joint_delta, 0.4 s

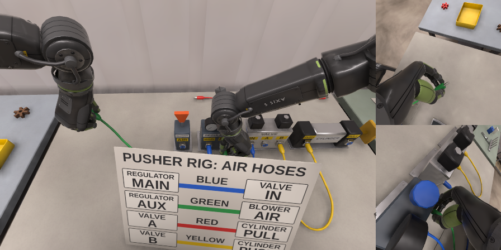R joints 101 24 -128 108 -91 75 -11, 397 -136 56, -6 31 -95, 1 -95 -31, 9, tips 14 34 124, 24 57 125, 6 58 125, -11 43 56, -22 42 51. L joints 126 44 -124 120 -79 87 32, 418 241 233, 51 -9 -85, 65 -61 45, 10, tips 15 -34 124, 24 -58 125, 6 -59 125, -10 -43 56, -22 -42 51. Torso joints 459. Base. Camera 96 -1 600, 61 -1 -79, -2 -100 0

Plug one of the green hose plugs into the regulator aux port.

R502502500513493500514491t504528488i497488495m499485492r500500500l501500500 L500500500501500500500490t504474489i497513495m499513494r500500500l501501501 B500500500
